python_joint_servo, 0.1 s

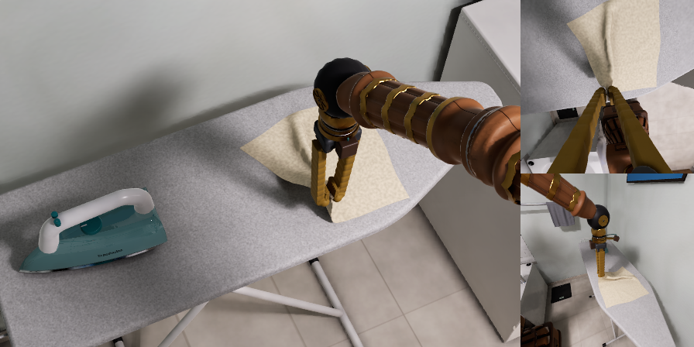R joints -8 19 106 0 54 9, 767 104 977, 0 1 -100, -3 -100 -1, 5. Camera 59 565 2385, 48 -22 -85, -41 -91 0
arm.servo_j([-0.136, 0.340, 1.859, 0.007, 0.938, 0.161])
arm.gripper.move(0.005)

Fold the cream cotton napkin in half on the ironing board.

arm.servo_j([-0.081, 0.332, 1.873, 0.000, 0.939, 0.119])
arm.gripper.move(0.007)
